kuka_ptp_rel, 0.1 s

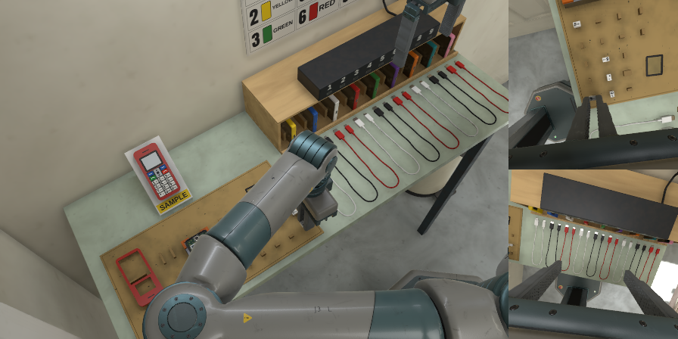R joints 114 29 -86 107 -65 98 -99, 514 -94 275, 0 0 -100, 0 -100 0, 128. L joints 97 59 -101 134 -91 84 157, 439 276 43, 0 0 -100, 99 -15 0, 13. Torso joints 661. Base. Camera 155 559 904, 46 -27 -85, -60 -80 -7

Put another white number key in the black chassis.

L: PTP_REL {A1 -0.03, A2 2.19, A3 0.30, A4 -0.85, A5 0.16, A6 0.44, A7 -9.78}
L: GRIP(10.2)
